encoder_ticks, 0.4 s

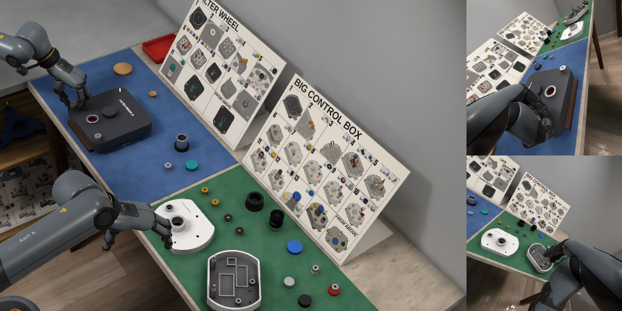R joints 77 120 -63 120 -78 60 -156, 464 -317 1096, 0 0 -100, 100 0 0, 96, tips 17 -13 122, 29 106 123, 6 107 125, -18 107 121. L joints -48 93 38 136 84 -43 9, 440 329 929, -1 1 -100, -88 48 2, 12, tips 18 -32 123, 25 -61 124, 6 -61 124, -13 -42 57. Torso joints 601. Base. Camera 291 -1117 2180, 30 64 -71, 93 -35 8
2924,3416,1327,3418,1155,2733,277,96,17,-13,122,29,106,123,6,107,125,-18,107,121,1501,3109,2476,3593,3004,1559,2147,12,18,-32,123,25,-61,124,6,-61,124,-13,-42,57,601,0,0,2048

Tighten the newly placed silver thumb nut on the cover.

2923,3414,1326,3415,1155,2733,276,96,17,-13,122,29,106,124,6,107,125,-18,107,121,1607,3307,2398,3374,3602,1471,1369,0,18,-43,120,25,-57,123,6,-57,122,-13,-42,56,601,0,0,2048
